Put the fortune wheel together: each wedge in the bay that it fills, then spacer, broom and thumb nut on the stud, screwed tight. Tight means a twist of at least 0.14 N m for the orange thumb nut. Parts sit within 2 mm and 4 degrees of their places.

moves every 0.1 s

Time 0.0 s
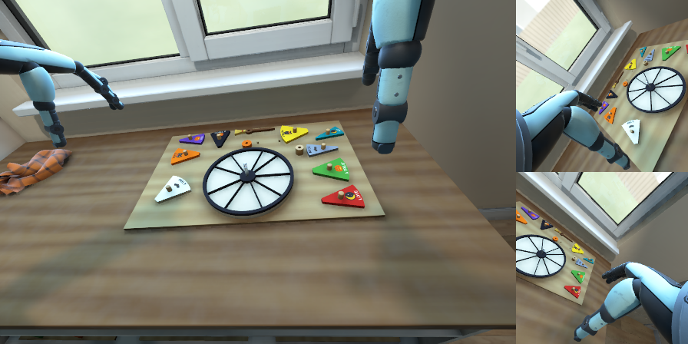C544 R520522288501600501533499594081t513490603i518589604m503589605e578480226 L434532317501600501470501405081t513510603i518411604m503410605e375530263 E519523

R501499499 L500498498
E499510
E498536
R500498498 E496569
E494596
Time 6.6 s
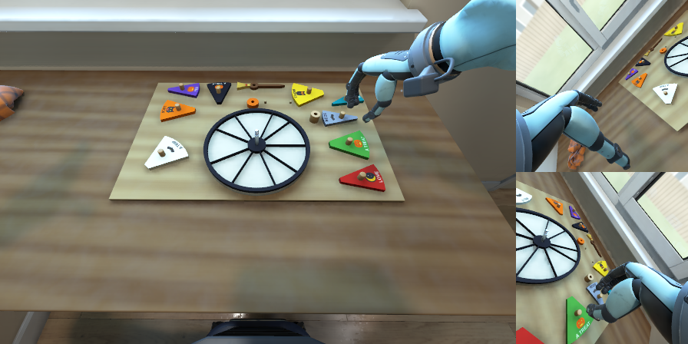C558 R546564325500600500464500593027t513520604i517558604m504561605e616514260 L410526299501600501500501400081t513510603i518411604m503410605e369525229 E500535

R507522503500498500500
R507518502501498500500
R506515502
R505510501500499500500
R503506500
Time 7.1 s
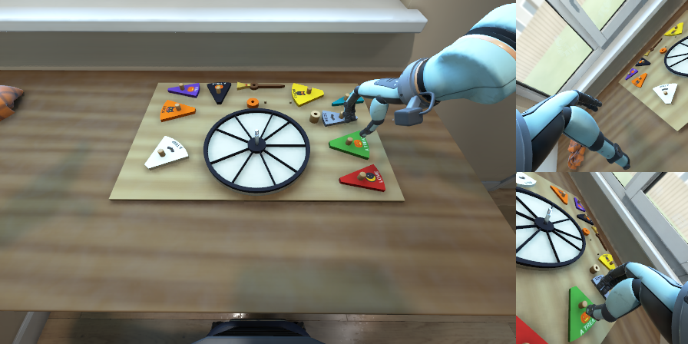C558 R550575326500600501461500592030t513518605i517560605m504561605e618518260 L410526299501600501500501400081t513510603i518411604m503410605e369525229 E500535

R502502500
hold
R500499499
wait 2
R500500499
R501502500
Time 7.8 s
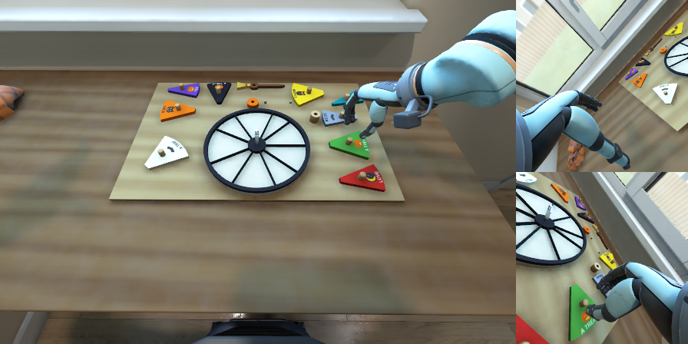C558 R550576327500600501461500592030t513518605i517560605m504561605e618518260 L410526299501600501500501400081t513510603i518411604m503410605e369524229 E500535

R501504500
R500504499
R500504499e498500503
R501504499
R501504499
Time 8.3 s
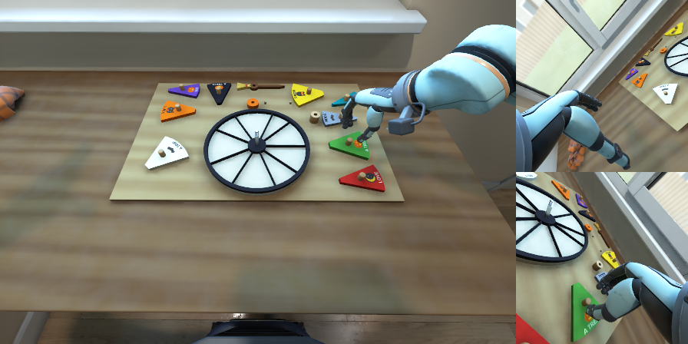C558 R550579327501600501461500592030t513518605i517560605m504561605e618519261 L410527299501600501500501400081t513510603i518411604m503410605e369525229 E500535

R500504499
R500504499
R500504499
R500504499
R501504499
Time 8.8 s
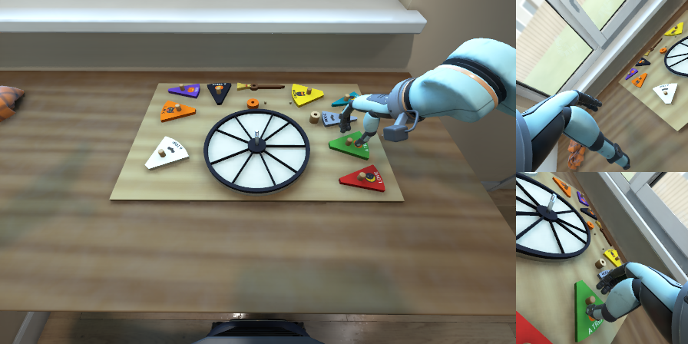C558 R550582327501600501461500592030t513518605i517560605m504561605e618520262 L410527299501600501500501400081t513510603i518411604m503410605e369525229 E500535

R501504499
R501504499
R501505499
R501504499
R500503499
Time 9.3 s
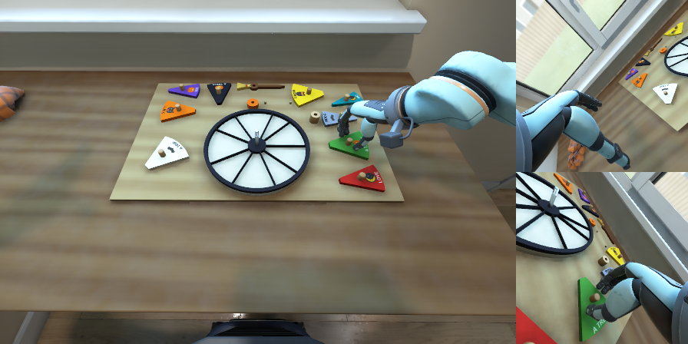C558 R550586327501600501461500592030t513518605i517560605m504561605e618521262 L410527299501600501500501400081t513510603i518411604m503410605e369525229 E500535

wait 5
R501498499
hold
hold
Rt500501500m500499500
Rt500505500i500496500m500495500
hold
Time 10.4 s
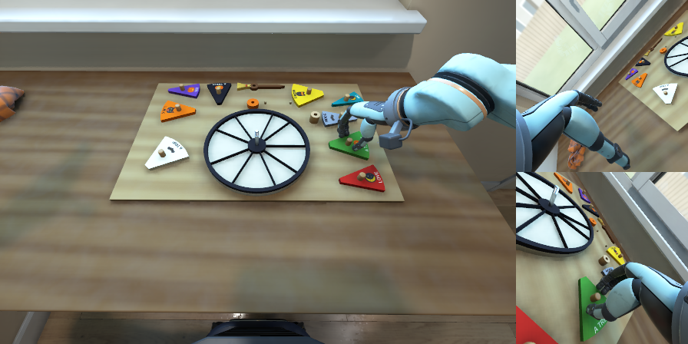C558 R550586327501600501461500592026t513520605i517558605m504558605e618522262 L410527299501600501500501400081t513510603i518411604m503410605e369525229 E500535

Rt500505500m500495500
Rt500505500i500496500m500495500
Rt500504500i500496500m500495500
Rt500505500m500495500
Rt500505500i500496500m500494500
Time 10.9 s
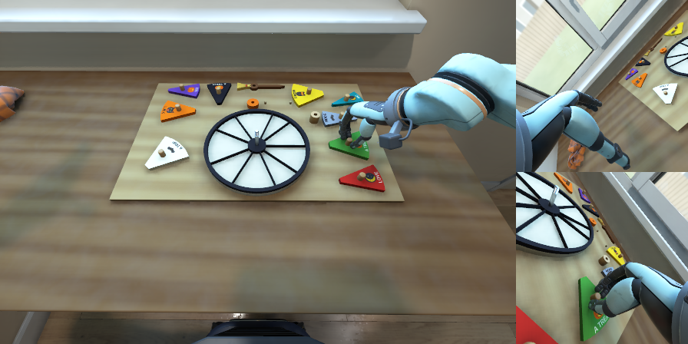C558 R550586327500600501461500592013t513527605i517553605m504551606e618522262 L410527299501600501500501400081t513510603i518411604m503410605e369525229 E500535

Rt500505500i500496501m500494500
Rt500505500m500494500
Rt500502500i500497500m500494500
Rt500503499i500497499m500499499
Rt500507497i500494497m500499498
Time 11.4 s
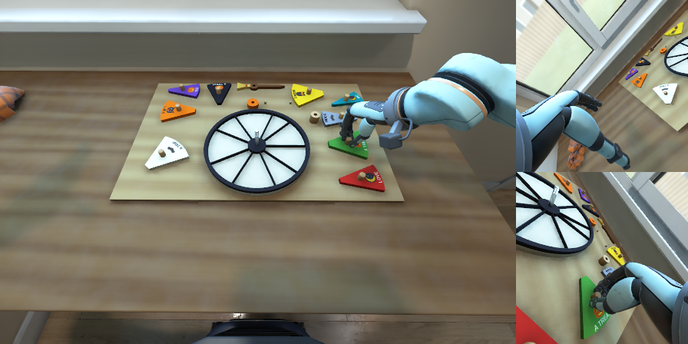C557 R550586327500600501461500592005t513530605i518550606m504544605e618522262 L410527299501600501500501400081t513510603i518411604m503410605e369525230 E500535

Rt501509497
hold
Ri500494499m500499500
R500496499i499493498
R500492499t501508498
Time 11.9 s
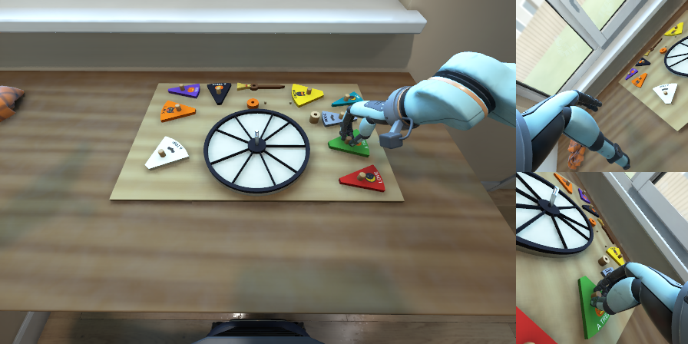C558 R550585327501600501461500592004t513531604i518550606m503545605e618522262 L410527299501600501500501400081t513510603i518411604m503410605e369525229 E500535

R500488499i499492497
R500484499
R496480498501503500500t502509497
R489479496501509500500
R484481494500514500500t502510497
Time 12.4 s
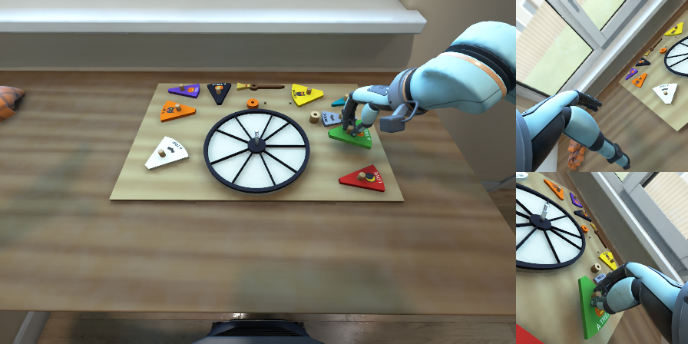C557 R547576326500600501469499595004t512531604i518550605m503545605e617518262 L410527299501600501500501400081t513510603i518411604m503410605e369525230 E500535

R482484492500517500500i499492497m500499499e484488514
R481488492500518500500t502511496i499491497m500498499
R481491492500518500500
R482493492500519500500m500499500
R482495493500519500500i500490497
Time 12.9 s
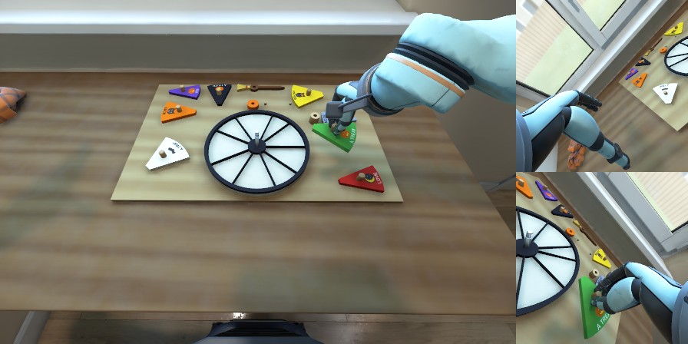C557 R537572323500600501504499600003t513532604i517551606m503544605e607513271 L410527299501600501500501400081t513510603i518411604m503410605e369525230 E500535

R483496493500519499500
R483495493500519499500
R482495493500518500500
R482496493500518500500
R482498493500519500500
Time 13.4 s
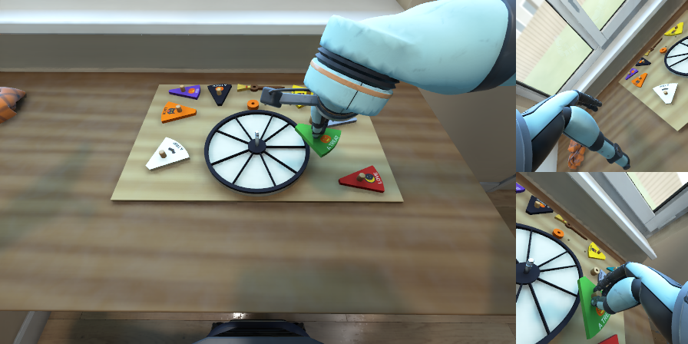C557 R527571320501600500539499592003t512532604i518551606m503544605e591508280 L410527299501600501500501400081t513510603i518411604m503410605e369525230 E500535

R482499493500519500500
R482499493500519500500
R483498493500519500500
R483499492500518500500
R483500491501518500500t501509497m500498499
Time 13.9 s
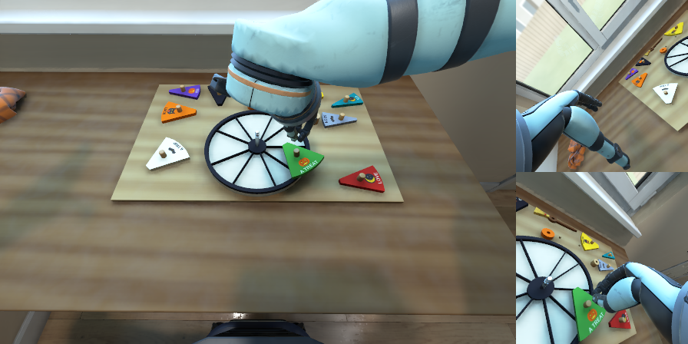C557 R517571316501600500570499572000t513538602i518545604m503544605e573505285 L410527299501600501500501400081t513510603i518411604m503410605e369525229 E500535

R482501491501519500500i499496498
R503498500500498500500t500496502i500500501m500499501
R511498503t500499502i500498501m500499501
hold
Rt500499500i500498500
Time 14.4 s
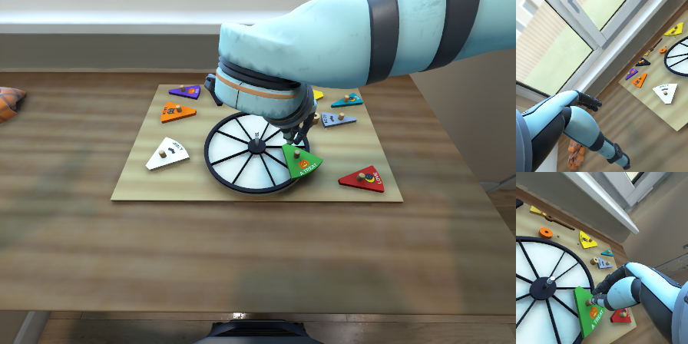C557 R516571316501600500571499570000t513535605i518545606m503543605e570505285 L410527299501600501500501400081t513510603i518411604m503410605e369525230 E500535

Rt501505498i500496498m500497499
R500498499t501508497i500494498
Rt501504499i499500500m501496497
Rt500490502i500514503m501492489
Rt500475503i498530502m502490474
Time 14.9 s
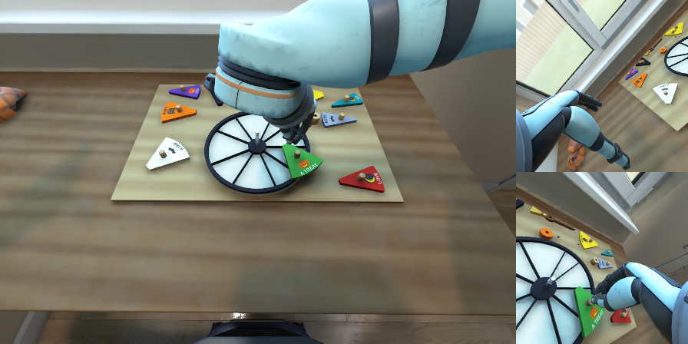C557 R516571316501600500571499571000t514533605i518550607m504537599e570505285 L410527299501600501500501400081t513510603i518411604m503410605e369525230 E500535

Rt498461501i498541499m501494467
Rt500466499i497532497m501502469
Rt500475497i496519496
Rt501486497
Rt500492498m500502498
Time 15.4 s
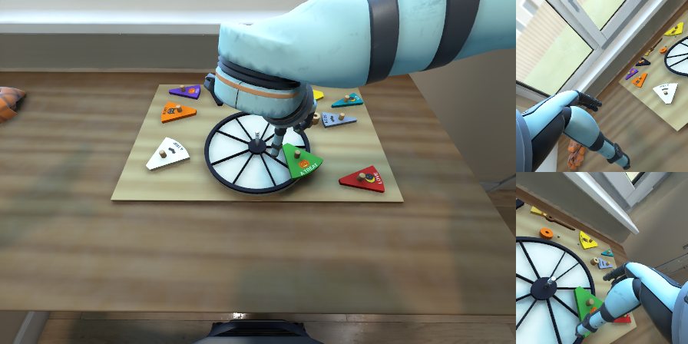C557 R516571316501600500571499571057t513492604i513588604m505536563e570505285 L410527299501600501500501400081t513510603i518411604m503410605e369525230 E500535

Rm500501499
Rt500501500i500499500
R502499499t500504501i500495501
R503500499t500505501i500494501
R505501499t500507501i500492500
R506501499t500506500i500494499
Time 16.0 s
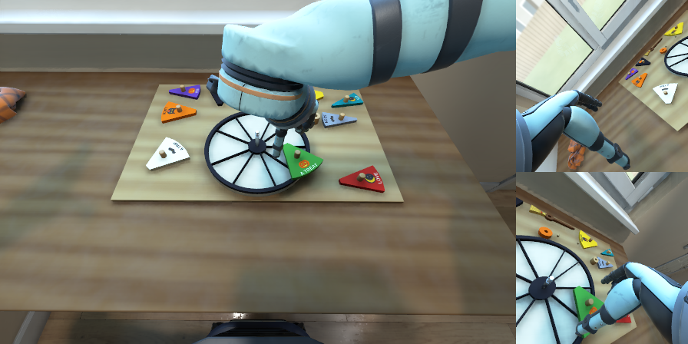C557 R517572316501600500571499571050t513495605i513579607m505537562e571505285 L410527299501600501500501400081t513510603i518411604m503410605e369525230 E500535

R506502499t500509500i500495499
R506502499t500511500i500494499
R505502499t500510500i500497500
R505502499t500504500i500496500
R504502499t500506500i500496500
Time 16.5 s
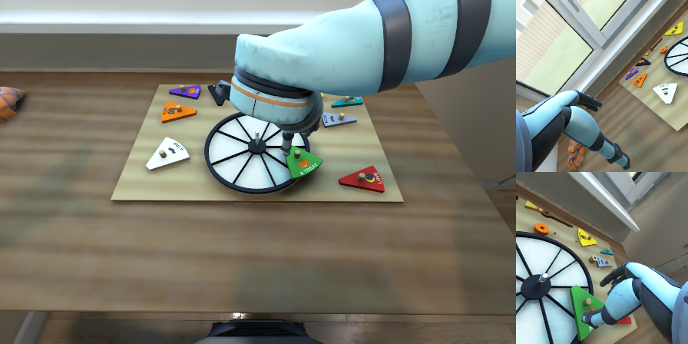C557 R520573316501600500571499571033t513508605i513571606m505537562e573506285 L410527299501600501500501400081t513510603i518411604m503410605e369525230 E500535

R503503499t500502500
R503504499t500503500i500496500
R502504499t500505500i500495500
R502504499t500509500i500495500
R502504499500500501500t500504500i500494500
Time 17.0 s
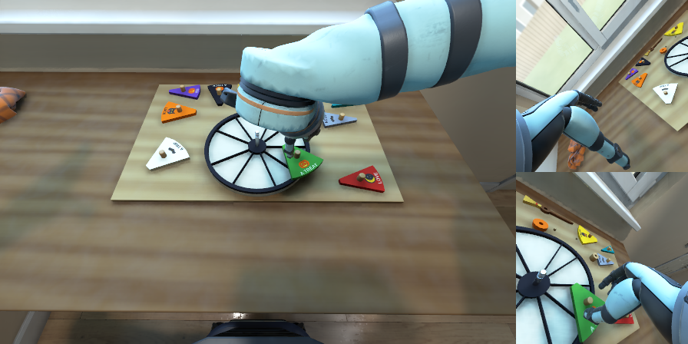C557 R521576316502600500571499571024t513514605i513564606m505537562e574507286 L410527299501600501500501400081t513510603i518411604m503410605e369525229 E500535

R501505499t500504500i500495500
R501505499i500497499
R501504500t500506499i500494499m500500499
R501503500t500503500i500499500m500501500
R501504499t500503499i500496499m500500499
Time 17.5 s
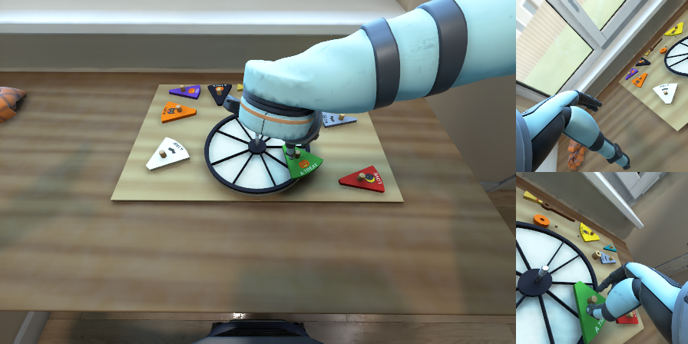C557 R521579316501600500571500571014t513520604i513557605m505537562e574509287 L410527299501600501500501400081t513510603i518411604m503410605e369525229 E500535

R500504498t500499500i500501500m500500501
R500504498i499501500
R501503499
R501501499
hold
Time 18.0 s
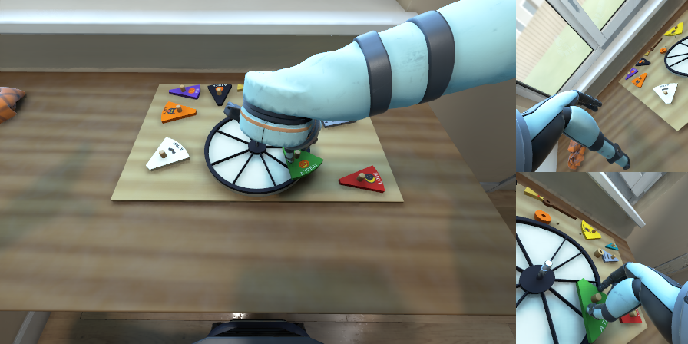C557 R521582316501600500571500570016t513520604i513558605m505537563e573511288 L410527299501600501500501400081t513510603i518411604m503410605e369525229 E500535

hold
R501498499
Rt500502500i500498500
Rt500505500i500496500
Ri500496500
Ri500495500
Rt499504500i500495500
hold
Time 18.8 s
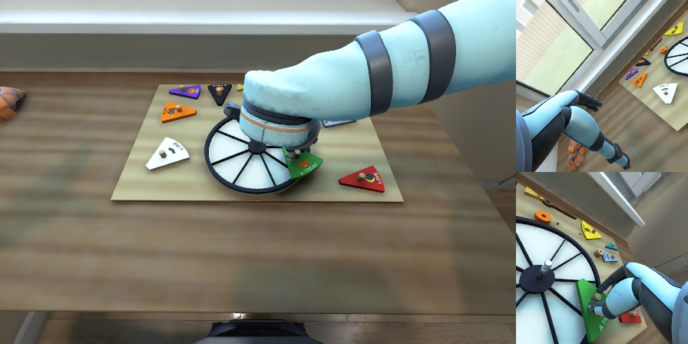C557 R521582316501600500571500571008t513525604i513553605m505537563e573511288 L410527299501600501500501400081t513510603i518411604m503410605e369525229 E500535

Rt500504500i501495500
Rt500504500i500495500
Rt500504500i500495500
Rt500501499i500498499
Rt501505498i501494497m500500498
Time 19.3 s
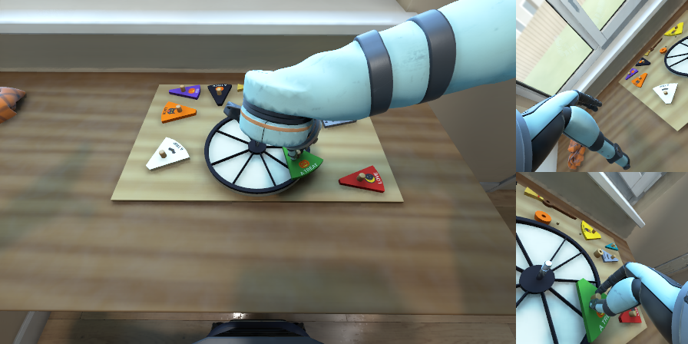C557 R521581316501600500571500571003t512528605i513549606m505537563e573511288 L410527299501600501500501400081t513510603i518411604m503410605e369525230 E500535

Rt501509497i502491496m500500497
Rt501511497i502490497
Ri501491497m500500497
Ri501491497m500500497
hold
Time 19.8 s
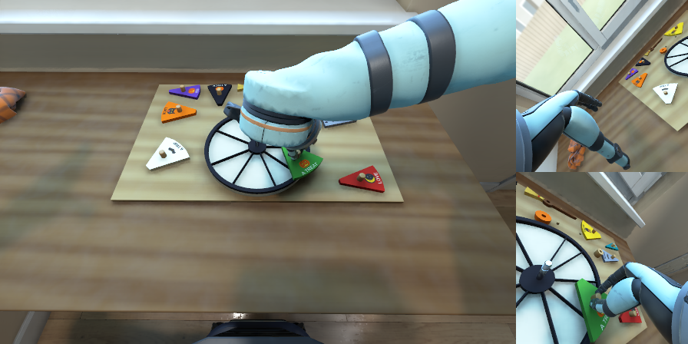C557 R521582316501600500571500571002t512529604i513548605m505537559e573511288 L410527299501600501500501400081t513510603i518411604m503410605e369525229 E500535

Rm500500497
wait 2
Rm500500498
R502498499
hold
Rm500500498
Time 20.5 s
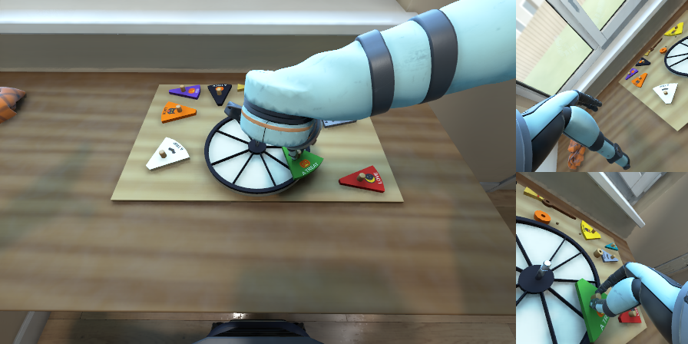C557 R521581316501600500571500571002t512529604i513548605m505537554e574510287 L410527299501600501500501400081t513510603i518411604m503410605e369525229 E500535

hold
hold
R501497499
R501495499
R501494498
R501493498
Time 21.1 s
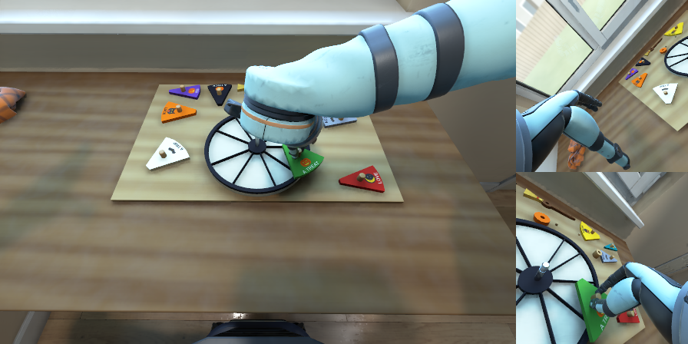C557 R521580316501600500571500571002t512529604i513548605m505537553e574510287 L410527299501600501500501400081t513510603i518411604m503410605e369525229 E500535

R501493499
R501494499
R501496499
hold
hold
R499498498500502500500
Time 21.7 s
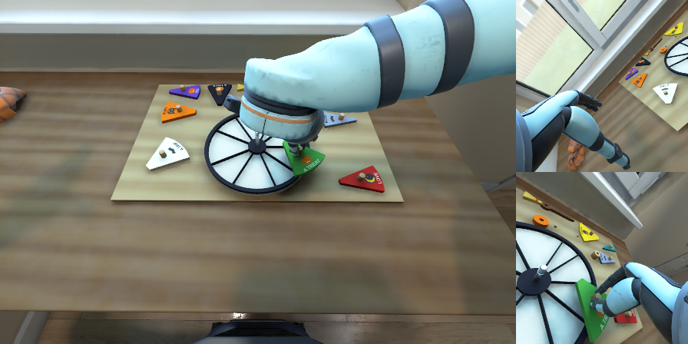C557 R521578316501600500571500571002t512529604i513548605m505537553e574509286 L410527299501600501500501400081t513510603i518411604m503410605e369525229 E500535

R497498497500503500500
R495498496500505500500
R494499496500507500500
R493499495500508500500
R491498494500510500500
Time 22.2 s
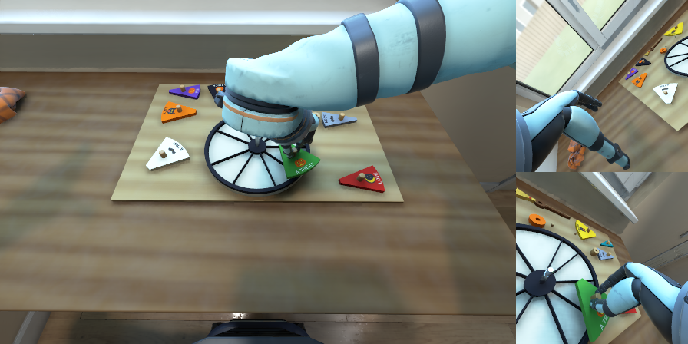C557 R518578314501600500578500562002t512529604i513548605m505537553e569508288 L410527299501600501500501400081t513510603i518411604m503410605e369525230 E500535

R489498493501512500500
R487499493500513500500
R486498494500513500500e480508505
R486498494500514500500
R487500495500514500500
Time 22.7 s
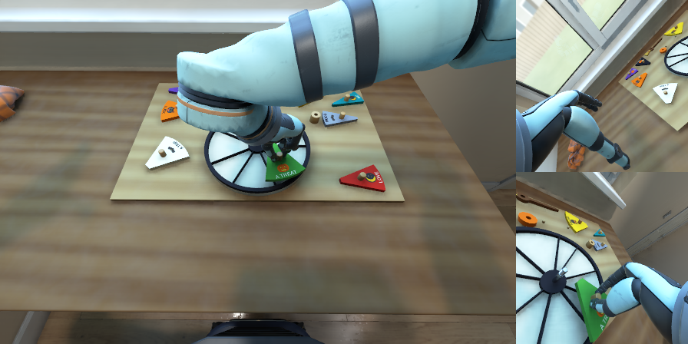C558 R509580309501600499591499542002t512529604i513548605m505537553e557512288 L409529296501600501501501400081t513510603i518411604m503410605e369527226 E500535

R487500496501513500500
R488500496501512500500
R489501496500511501500
R490502497500509501500
R492502499500508500500
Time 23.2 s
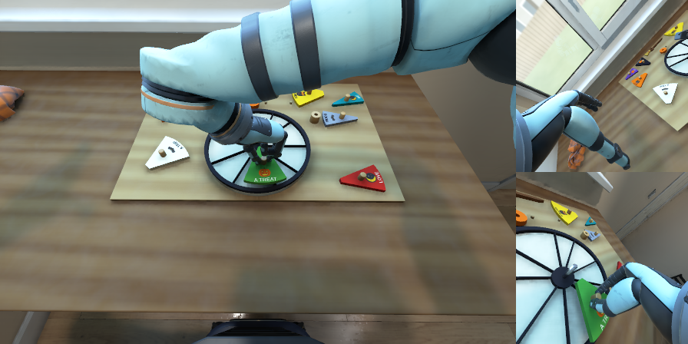C558 R502581308501600500598499521002t512529604i513548605m505537553e548515288 L409529296501600501501501400081t513510603i518411604m503410605e369526226 E500535

R493501499500507500500
R495500499500505501500
R497500498501504501500
R498500498501503500500
hold
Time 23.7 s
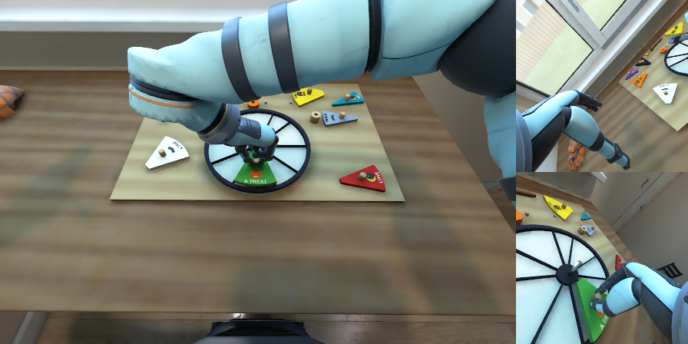C558 R499582307501600500599499512002t512529604i513548605m505537553e544516288 L409529296501600501501501400081t513510603i518411604m503410605e369526226 E500535

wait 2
R501499499
hold
R500500499500501500500
R500502499
R501502499
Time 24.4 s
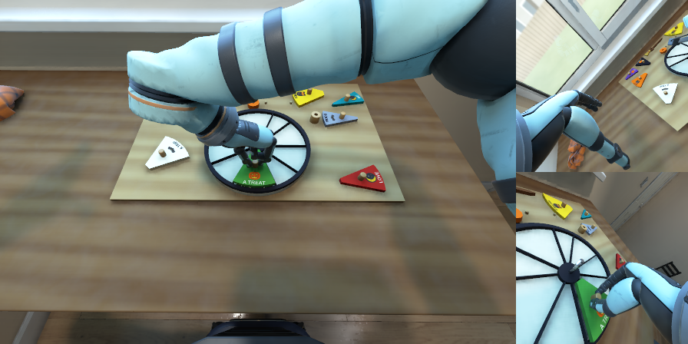C558 R499583307501600500599499510002t512529604i513548605m505537553e544517288 L409529296501600501501501400081t513510603i518411604m503410605e369526226 E500535

R501501499
R501500499
R501501499
R501501498
R501501498
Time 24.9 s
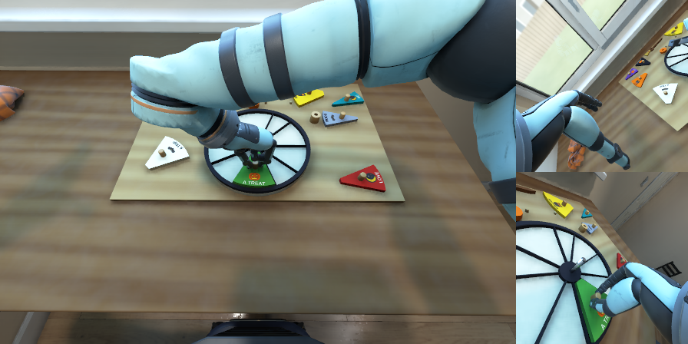C558 R499584307501600500599499511001t513529604i513548605m505537553e544518288 L409529296501600501501501400081t513510603i518411604m503410605e369526225 E500535

R501501499
R501497499
R501496499
hold
hold
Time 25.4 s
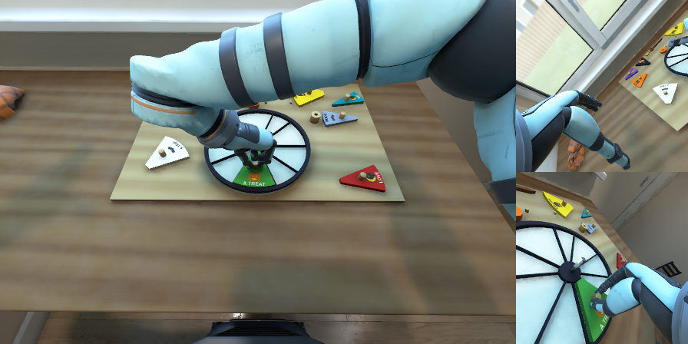C558 R499584307501600500599499511001t513529604i513548605m505537553e544518288 L409529296501600501501501400081t513510603i518411604m503410605e369526226 E500535

hold
Rt502509497m500501499
hold
hold
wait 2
R501499499
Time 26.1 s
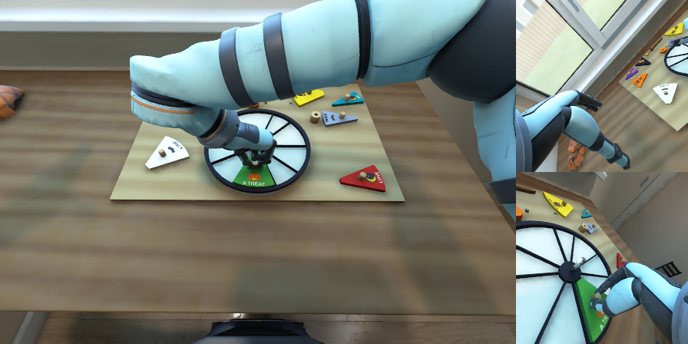C558 R499584307501600500599499511002t513529604i513548605m505538552e544518288 L409529296501600501501501400081t513510603i518411604m503410605e369526226 E500535

R501500499
hold
R501500499
R501500499
R501500499
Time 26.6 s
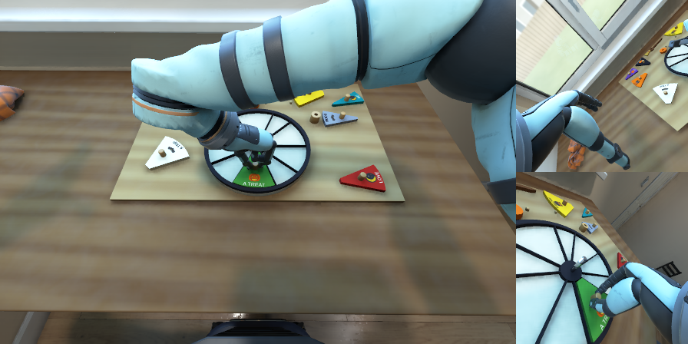C558 R499585307501600500599499511002t513529604i513548605m505538552e544518289 L409529296501600501501501400081t513510603i518411604m503410605e369526226 E500535

R501501499
R501501499
R501498499
hold
hold
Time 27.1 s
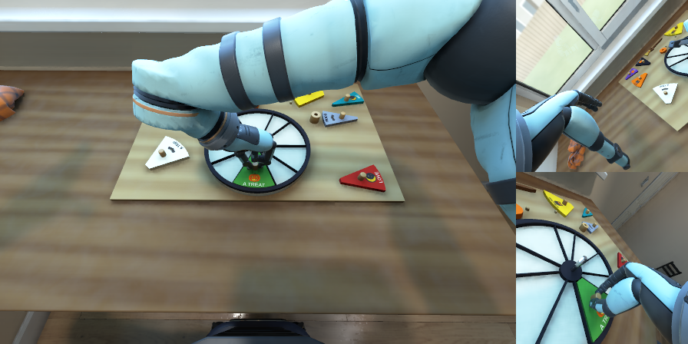C558 R499585307501600500599499511002t513529604i513548605m505538552e544518289 L409529296501600501501501400081t513510603i518411604m503410605e369526226 E500535

hold
hold
hold
R501499499t501508497i501492497
Rt500504499i500497499
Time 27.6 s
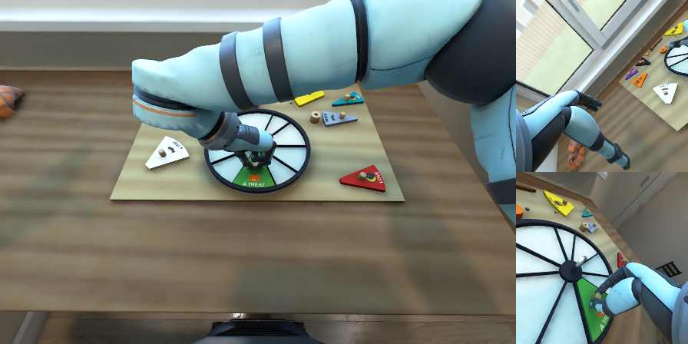C558 R499585307501600500599499511002t513529604i513548605m505538552e544518289 L409529296501600501501501400081t513510603i518411604m503410605e369526226 E500535

Rt500499500i500501500
Rt500499500
Rt500498500i500502500
Rt500498500i499502500
Rt500495500i499505500m500500501
Rt500494500i499509500m500500502
Ri500510500m500499506
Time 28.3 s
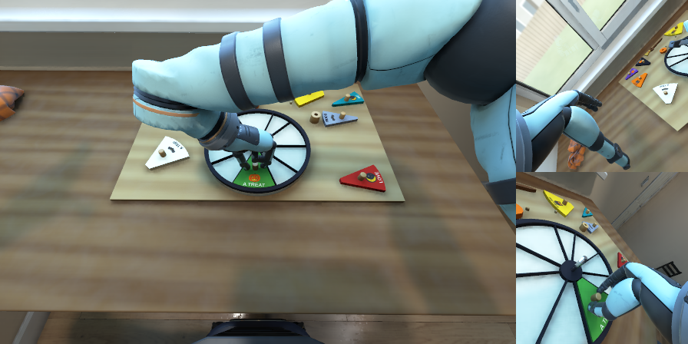C558 R499585307501600500599499511012t513522604i513555605m506538554e544519289 L409529296501600501501501400081t513510603i518411604m503410605e369526226 E500535

Ri500509500m500497505
Ri500504500m500499506
Ri500499500m500500505
hold
Ri500497500
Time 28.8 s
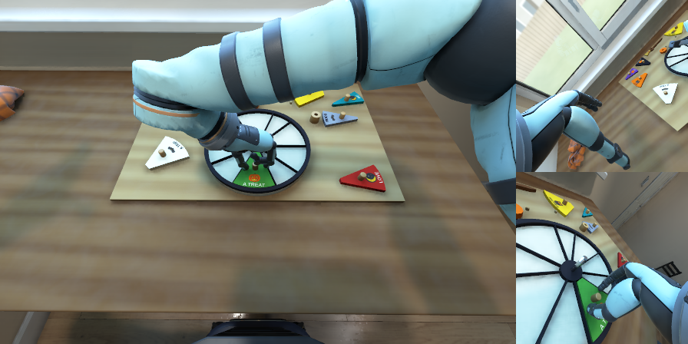C558 R499585307501600500599499511015t513520604i513559605m506537562e544519289 L409529296501600501501501400081t513510603i518411604m503410605e369526226 E500535

hold
R502498499t500499500i500500501
R501493499i500501500
R500487499i500501500
R502481501
R506477503
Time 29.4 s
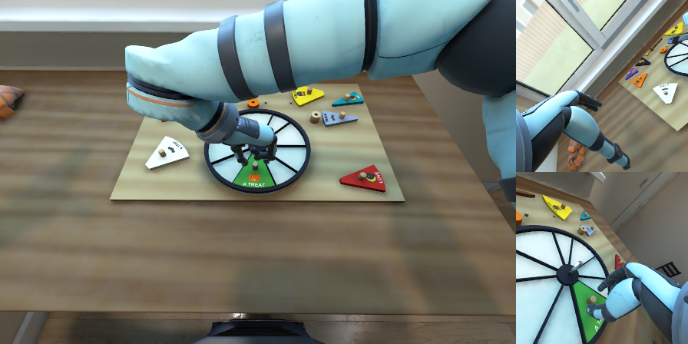C558 R499580308501600500599499511016t512519604i513560605m506537562e544515287 L409529296501600501501501400081t513510603i518411604m503410605e369526226 E500535

R517478510499501500500i500499500
R528482519500502500500
R533487523500502500500
R534490524500502500500
R534493523500503500500
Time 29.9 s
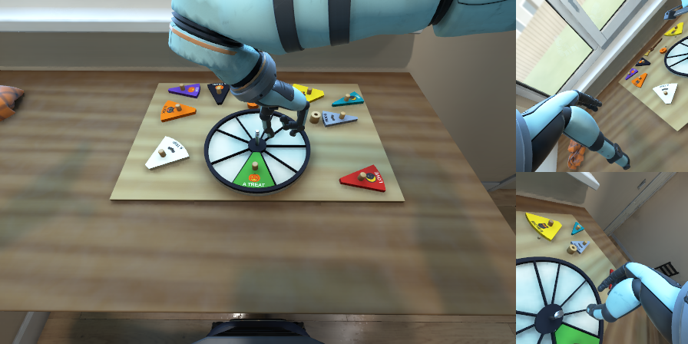C558 R514570320500600499600500506016t512519604i513559605m506537562e555506287 L410527299501600501500501400081t513510603i518411604m503410605e369524229 E500535

R535494523500503500500
R535496524501503500500
R534498524501503499500e516506502
R534501524500502499500
R533505523500502500500
